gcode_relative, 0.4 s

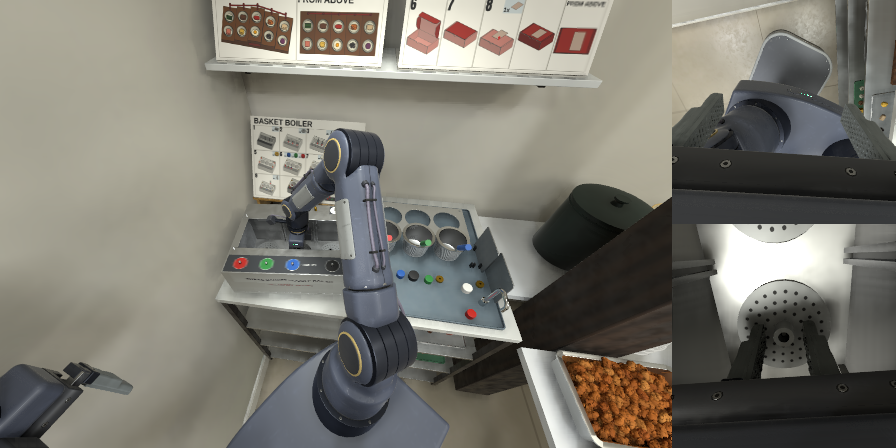R 476 -344 48, 6 6 -100, 66 -75 0, 34. L 251 157 381, 0 0 -100, 34 -94 0, 110. Base. Head -47 48. Camera 26 -58 765, 45 -49 -75, -73 -68 0

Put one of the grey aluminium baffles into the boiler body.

T1 G91 G1 X0.1 Y0.6 Z21.0
